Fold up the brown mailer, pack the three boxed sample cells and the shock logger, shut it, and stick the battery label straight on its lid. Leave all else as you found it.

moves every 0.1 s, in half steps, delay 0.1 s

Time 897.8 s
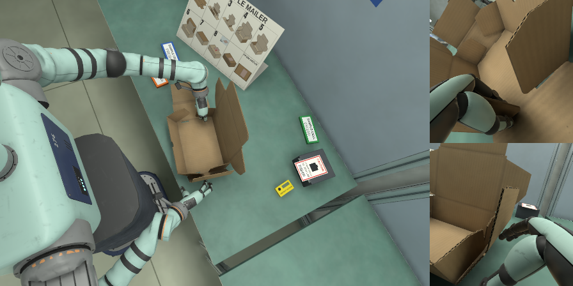C570 R510726287508576564595474519081t513489603i518580606m503590605e438699198 L516738362509600502472500596000t509471604i517462604m504459604e439678377

R491498495500504500500 L500512500
R494498496i500501500 L500518500
Ri500502500 L500524500t506483494i499506497m500502499
R504498503500500500500i500506499 L500526500
Ri500507498
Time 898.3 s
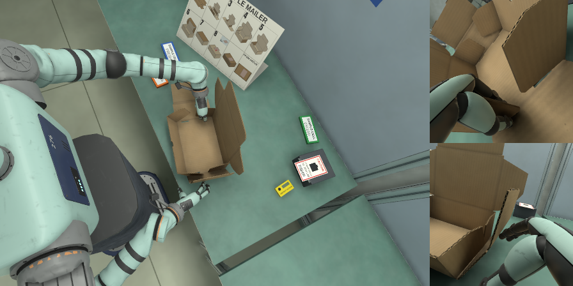C570 R508726286510576564595473517081t513489603i518582606m503590605e435698198 L516738362510599503473500596000t508471604i517462604m504459604e440677376

R506500504i500507498
Ri500506498
Re506498493
Ri500501500e525496477
Ri500499500e546494461
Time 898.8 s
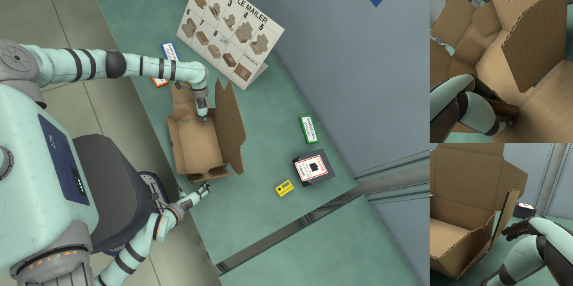C570 R508726286510576564595473517081t513489603i517591604m503590605e435698198 L516739362509599504473499596000t508471604i516462604m504459604e440677376

Re558492455
R504500503e564488457
R503498505502504499500t500503501i501497501m500497500e551490472
R498496519505514496500t500506501i500493502m500498500e487508519
R491494533506526493500t500512503i500490503m500496501e427522566
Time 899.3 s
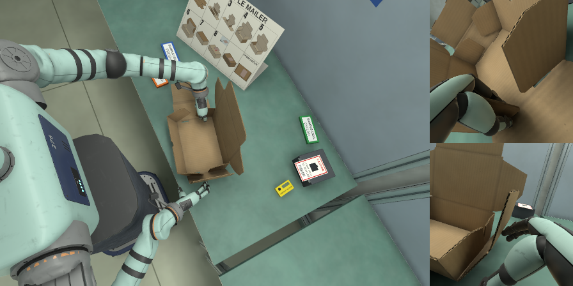C570 R508726287513575565595472514081t513491604i517588604m503588605e449696189 L516739362509599504473499596000t508471604i516462604m504459604e440678376

R488494539507532492500t499500500i500499501m500499500e413520583
R490494540507532492500t500497499e426512582
R496492539506526495500i501504499e455508568
R507490534505518497500e486508551
R524490528502502504500e528510522
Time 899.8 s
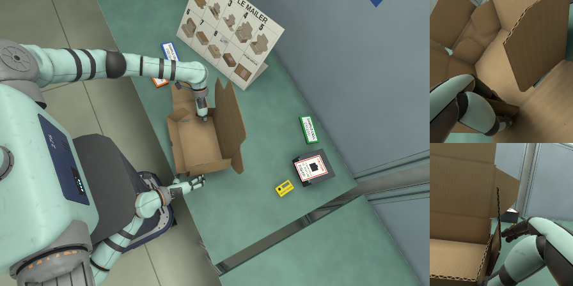C570 R506723296534569563593466487081t512492604i517587605m503587605e432700207 L516739362510599503473499596000t508471604i516462604m504459604e440678376

R538490524497488508500
R535488519494482501500i501500500
R525488515494482492500
R511488515493484481500
R502490513493484472500t502503501i501499500
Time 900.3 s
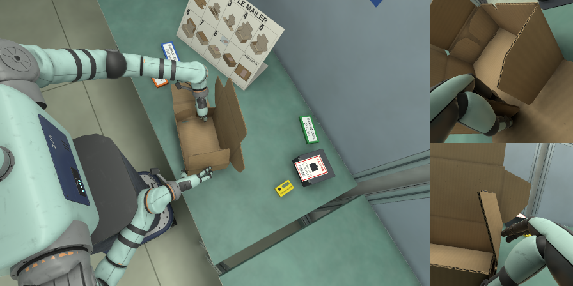C570 R512720301530570564592461500081t512490603i518588605m503587605e444703207 L516739362509599503473499596000t508471604i516462604m504459604e440677376

R499490512494486469500t502504501
R497490512494486469500
R497492512492484473500t502505501
R498494514491480480500i500499501
R502496519486476489500i500498501
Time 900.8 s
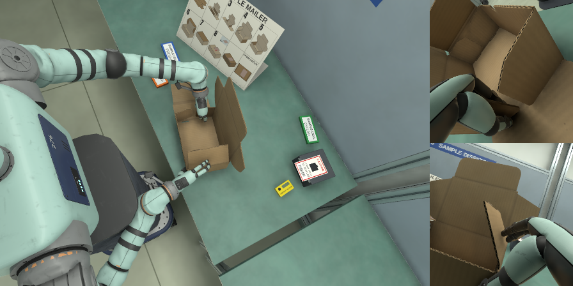C570 R510717304538566565577439517081t513492603i518588604m503587605e448702203 L516739362510599503473500596000t508471604i516462604m504459604e440677376

R507498519483476497500t501504501
R508500512489486501500t501504500
R506500508
Rt500504500i501498501
Rt499504501i501497501
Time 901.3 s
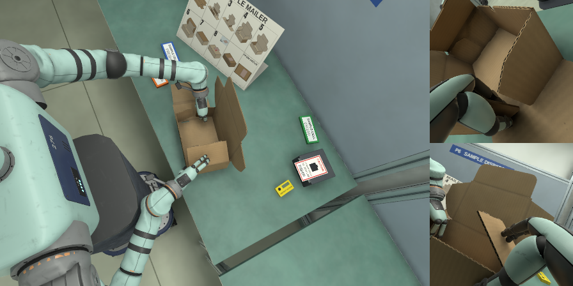C570 R509717306532570564574439530081t514494603i517587605m503587605e457701201 L516739362510599503473500596000t508471604i516462604m504459604e440677376

hold
Rt499504501
R506500504499498503500
R511504508492494511500
R516508515483488521500e583488494
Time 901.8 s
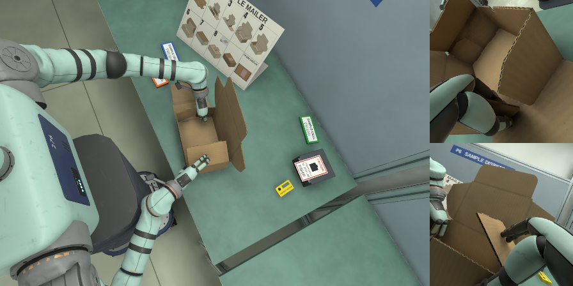C570 R510717306529572563575442532080t513493603i517585605m503587605e460700200 L516739362510599503473500596000t508471604i516462604m504459604e440677376

R518510516480486527500t499504501e600480497
R518510514476486529500i501500500
R515510513474486530500
R514512511474488530500i501501499m501499500
R512512507470494525500i500502499m501498501
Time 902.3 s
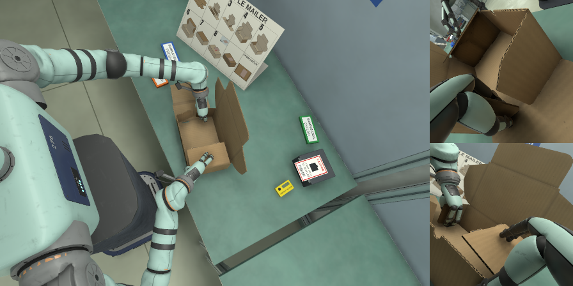C570 R512720308503588548581470551080t513494604i519583606m504588605e483695202 L516739362510599503473499596000t508471604i516462604m504459604e440677376

R509514505465498519500t499503500i499503499
R506512504463500511500m499497501
R505510502461500503500
R504506503473500499500t499502500
R504504503
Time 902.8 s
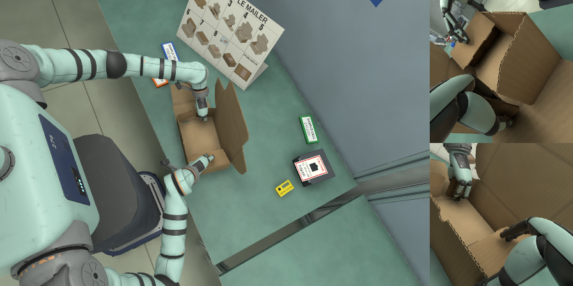C570 R513723308497598522582490556078t514495604i518584606m504588605e490694211 L516739362509599503473499596000t508471604i516462604m504459604e440677376

R503502501496500502500
Rm499497500
hold
Rt498502501
hold
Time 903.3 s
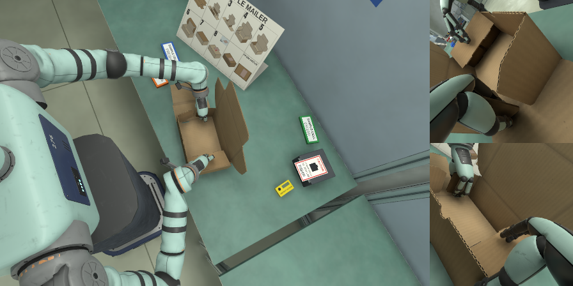C570 R512723307497598519582492556077t514496604i518585606m503586605e490694212 L516739362509600503473499596000t508471604i516462604m504459604e440677376

Rm500498501
Rt498501500
R504502503496496502500
R501504502488486499500
R499504498480476496500m500499500e536480505
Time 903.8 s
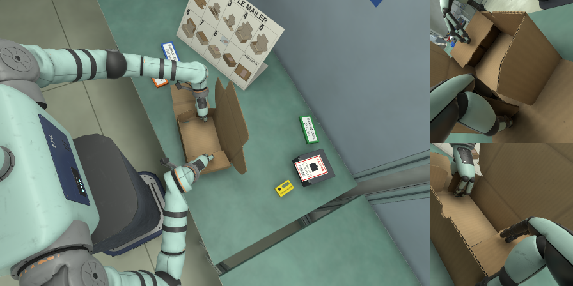C570 R512724307497599515579493561077t512496604i518585606m503586606e492693213 L516739362509600503473499596000t508471604i516462604m504459604e440677376

R499502498477472498500
R497504499477470498500
R497504499479470497500t500501500
R498504496480470496500t501498500
R504508494486470493500t501496500
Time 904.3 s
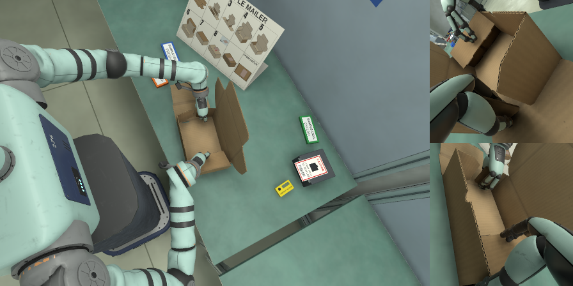C570 R511724306500600497562503579077t512497604i518585606m503588605e499689215 L516739362509600503473499596000t508470604i516462604m504459604e440678376

R508512494492468493500t500496500m500497501
R512514492496466491500t499497499m500496501
R514516491498466490500
R514516493503468488500t498501500
R514512493507468486500
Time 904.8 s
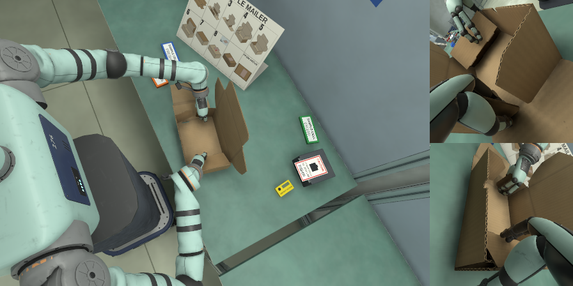C570 R513727303512599493535502594081t513491603i518585606m503586605e505683212 L516739362509600503473499596000t508471604i516462604m504459604e440678376

R514512493509470487500t500501501
R515512495511470486500
R515512495511468486500
R518510496511470486500m500499500
R520510500514470487500
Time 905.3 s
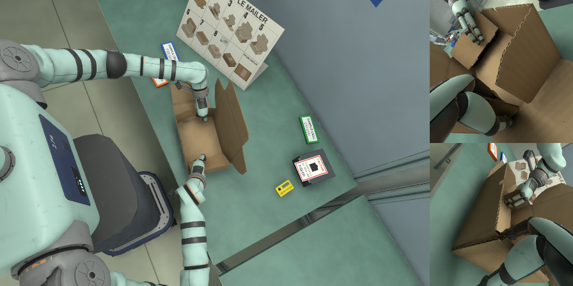C570 R516730302526596509505490599081t513492604i518585606m504585606e508678204 L516739362509600503473499596000t508471604i516462604m504459604e440678376

R521510503515470489500
R520510504515470489500m499500500
R519508502514468487500
R521508503514468487500i500501500m500501500
R520508504511474490500
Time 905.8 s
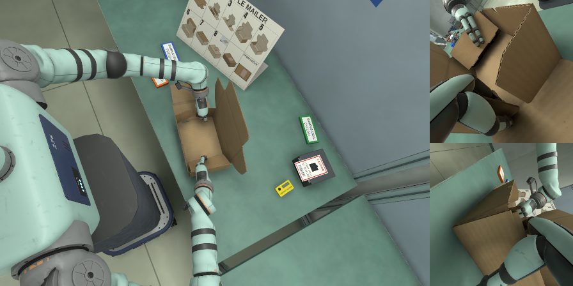C570 R521732302533590530474478594081t513492604i518587605m503585605e513670201 L516739362509600503473499596000t508471604i516462604m504459604e440678376

R512504503506486495500
Rm500501500
hold
Ri500497501
Rt502508500i500499500m500491499
Rt503515501i501498500m500482500
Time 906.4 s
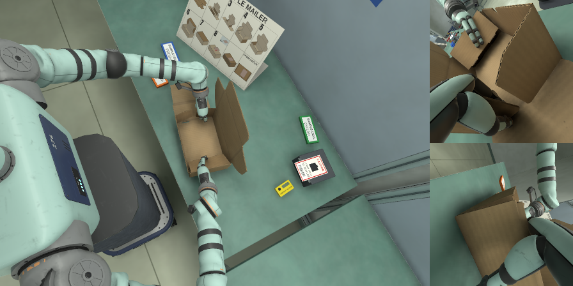C570 R523733303533587537464475590080t513494605i518589604m503585605e516666202 L516739362509600503473499596000t508471604i516462604m504459604e440678376

Rt504528501m499486501
Rt503531498m500483498
Rt503533493m500483497
Rt504532489m501483497
Rt504527488m501484496
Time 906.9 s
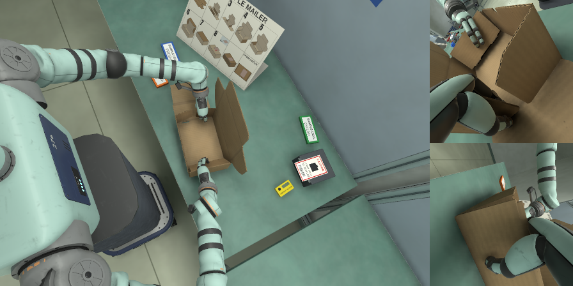C570 R523733303533587537464475590032t518532602i519587604m503568605e516666202 L516739362509600503473499596000t508470604i516462604m504459604e440678376

Rt503528484i500499500m501484495
R502500504t503528483m500484495
Rm500484495
Rt503526483
hold
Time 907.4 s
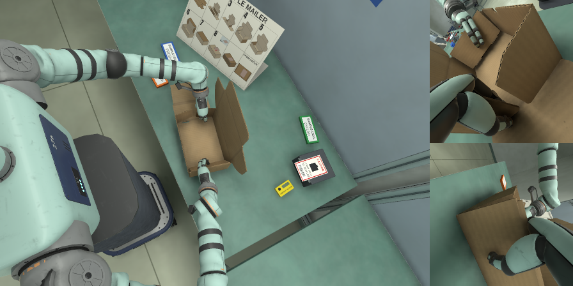C570 R523733302533587536465476590029t518535602i518586604m503567605e517666202 L516739362509600503473499596000t508471604i516462604m504459604e440678376

hold
R501502506 L504510498498502501500
L507498497498504501500
R501506506 L507492497
R500508504 L504490498
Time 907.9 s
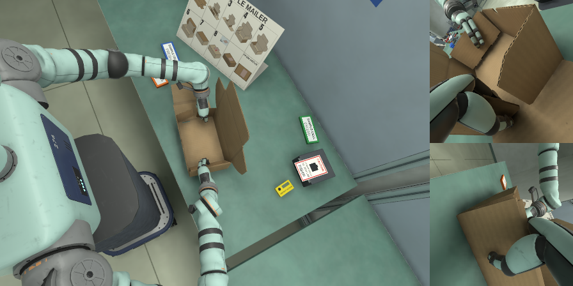C570 R523733303533588536465476590028t518536602i518586604m503566605e517666202 L517738361509600503474499597000t509471604i516461604m504459604e440677376

R496514502 L499492498
R496520502
R497526504 Lt504484495i500509496
R499530503
R499530503
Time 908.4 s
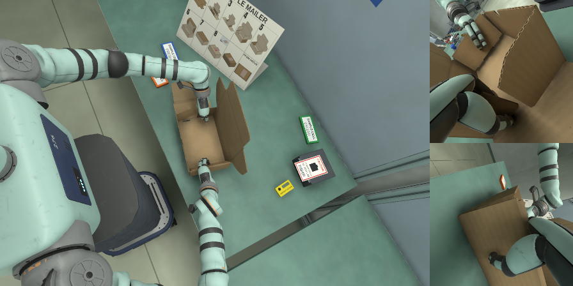C570 R523734303531588536466475591027t516536601i518587604m503563604e517665203 L517737361509600503474500597000t509470604i514460604m504459604e441677376

hold
hold
hold
Rt505522486
Rt500494501
